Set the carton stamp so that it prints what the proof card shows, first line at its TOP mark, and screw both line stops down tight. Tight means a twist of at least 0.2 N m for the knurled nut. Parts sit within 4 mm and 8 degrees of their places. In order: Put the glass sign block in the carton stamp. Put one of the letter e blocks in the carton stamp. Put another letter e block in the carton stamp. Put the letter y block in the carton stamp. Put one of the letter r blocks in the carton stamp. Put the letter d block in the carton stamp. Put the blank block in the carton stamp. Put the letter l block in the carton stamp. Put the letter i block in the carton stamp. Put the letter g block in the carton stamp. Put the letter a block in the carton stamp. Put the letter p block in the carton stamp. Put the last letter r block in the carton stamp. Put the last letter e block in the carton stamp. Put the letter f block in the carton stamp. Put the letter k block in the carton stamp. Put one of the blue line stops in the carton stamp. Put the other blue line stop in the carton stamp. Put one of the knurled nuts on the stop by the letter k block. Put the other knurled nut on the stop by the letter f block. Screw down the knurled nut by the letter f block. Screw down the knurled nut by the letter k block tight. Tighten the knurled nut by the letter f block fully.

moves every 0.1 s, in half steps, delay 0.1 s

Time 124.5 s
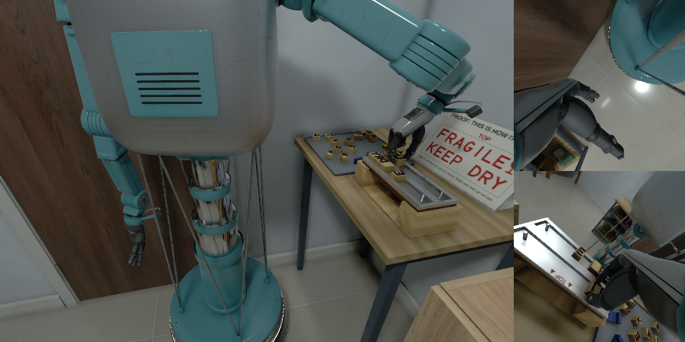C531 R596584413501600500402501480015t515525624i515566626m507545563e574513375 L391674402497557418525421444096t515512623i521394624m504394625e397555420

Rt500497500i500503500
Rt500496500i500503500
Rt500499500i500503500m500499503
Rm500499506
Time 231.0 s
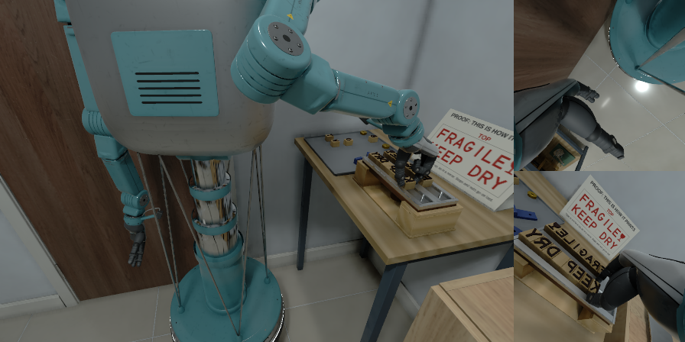C531 R590585386501600500598499521013t515526624i515564625m506545563e505510353 L391674402497557418525421444096t515512623i521394624m504394625e398555421

R499500502
hold
hold
Rt501507499i501493499
Rt501500500i500499500
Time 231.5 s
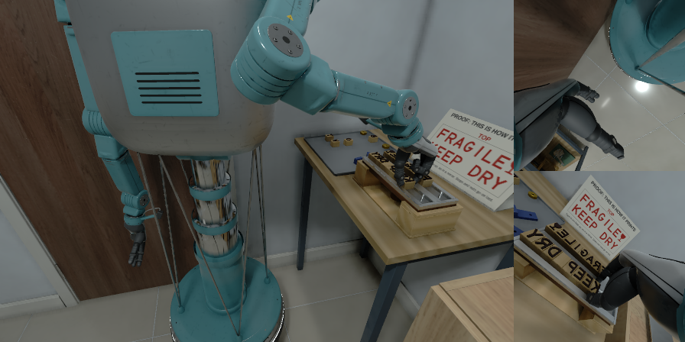C531 R590585386501600500598499521013t515526624i515564625m506545563e505510354 L391674402497557418525421444096t515512623i521394624m504394625e398555421

Rt500499500i500501500
Rt500498500i500501500
Rt500498500i500502500
Rt500497500i500502500
Ri500503500
Rt500499500i500504500m500499502
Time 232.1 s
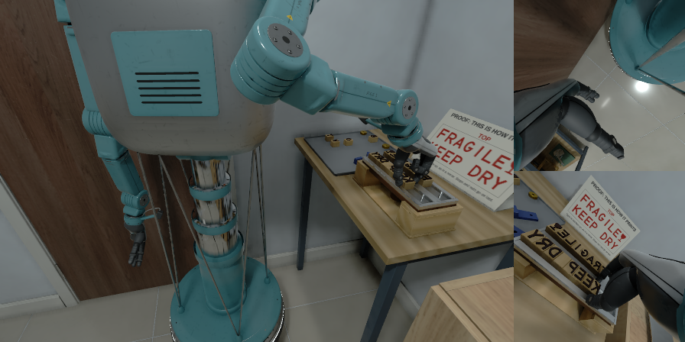C531 R590585386500600500598500521018t515523624i515568626m506545563e505510354 L391674402497557418525421444096t515512623i521394624m504394625e398555421

Rm500499506
hold
Rm500500506
Rm500500503
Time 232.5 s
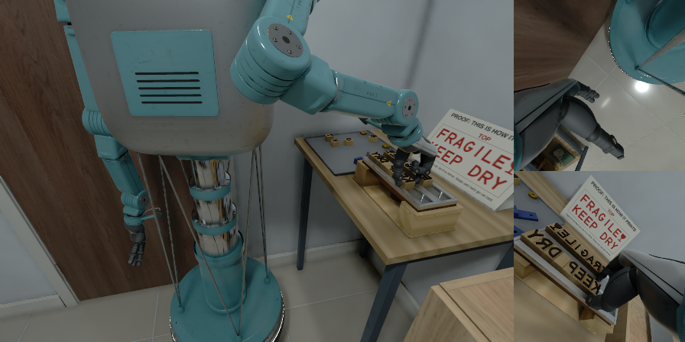C531 R590585386500600500598500521020t515522624i515571626m506544568e505510354 L391674402497557418525421444096t515512623i521394624m504394625e398555421

Rm500500502
Rm500500502
Rm500500502
R500494500m500500502
R500486500m500500502
R500478500e494496500
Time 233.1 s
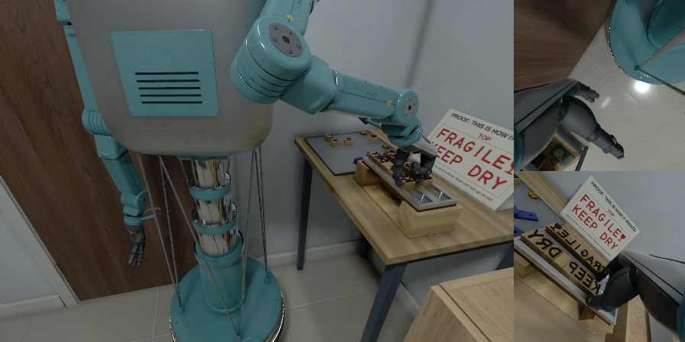C531 R590584386501600500598500521020t515522624i515571626m506543572e505510354 L391674402497557418525421444096t515512623i521394624m504394625e398555421

R502472500m500500502e490500502
R502468501502496500500e490498502
R499468504500488500500e492496500 Le500500498
R498476509500478500500e498498500
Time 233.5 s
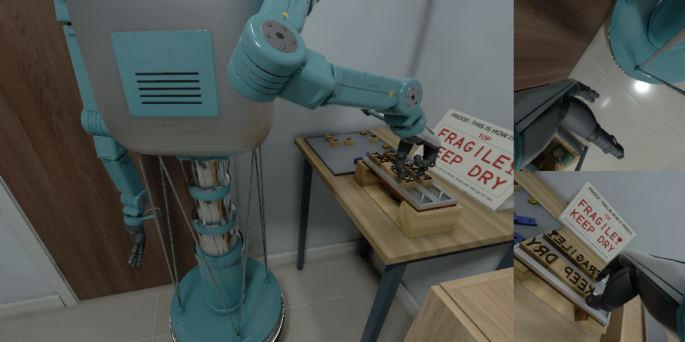C531 R590579387501600500597499522020t515523624i515571626m507543574e503509354 L391674401497557418525421444096t515512623i521394624m504394625e397555421

R500486515500468500500e506500499
R503492518500462500500e515500496
R503496520500462500500e521500495
R503498520500462500500e523500494
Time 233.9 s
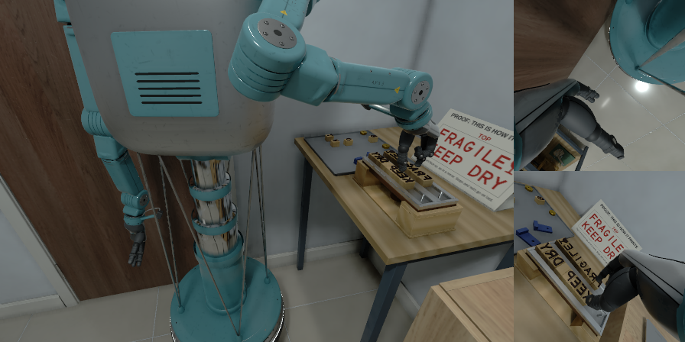C531 R590575389501600500590499543020t515523624i515571626m507543574e504509353 L391674402497557418525421444096t515512623i521394624m504394625e397555421

R501500520500462500500e527500493
R502502522500462500500e530502494 Le499500496
R502502522500462500500e531502494
R504500522500460500500 Le501498506
